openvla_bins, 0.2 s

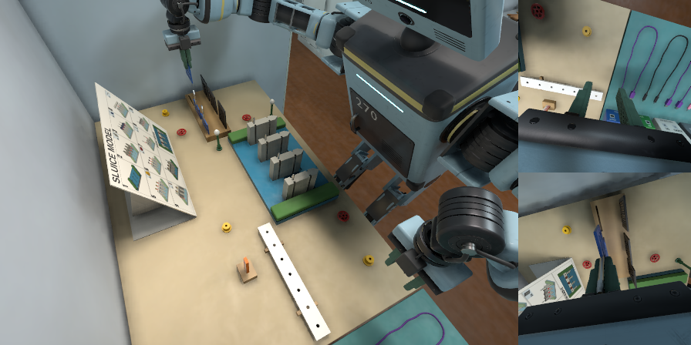R -258 -390 974, -2 61 79, 90 -34 28, 3. L 274 192 519, -1 61 79, 44 71 -55, 41. Base. Camera 757, 1 -61 -79

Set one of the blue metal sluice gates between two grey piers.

151 151 110 128 128 128 0 128 128 128 128 128 128 94 128 128 128
